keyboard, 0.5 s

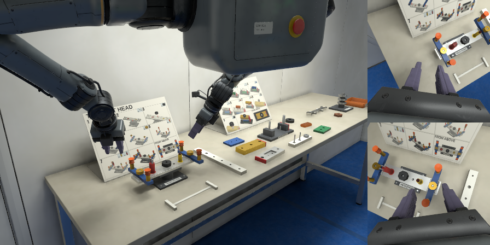R 36 433 1118, -50 85 19, 38 2 92, 59. L -242 392 878, -2 86 51, 100 0 4, 34. Base. Camera 618, -1 33 94, 100 3 0

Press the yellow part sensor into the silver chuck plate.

R> d119 r9 w38 i1 e34
